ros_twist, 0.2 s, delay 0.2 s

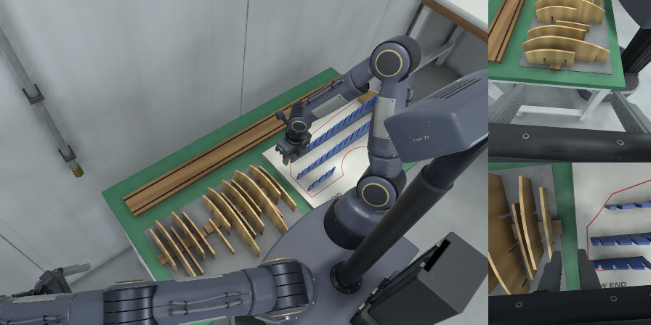R 355 -189 142, 1 0 -100, -11 -99 0, 20. L 395 511 211, -9 -76 -64, -99 11 0, 110. Base. Camera -22 465 1191, 37 -42 -83, -69 -72 5

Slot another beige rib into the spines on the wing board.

right_twist: {linear: {x: 0.019, y: 0.228, z: -0.017}, angular: {x: 0.00, y: 0.00, z: 0.00}}
right_gripper: {position: 0.024}
left_twist: {linear: {x: 0.000, y: 0.000, z: 0.000}, angular: {x: 0.00, y: 0.00, z: 0.00}}
left_gripper: {position: 0.110}
cmd_vel: {linear: {x: 0.000, y: 0.000}, angular: {z: 0.00}}
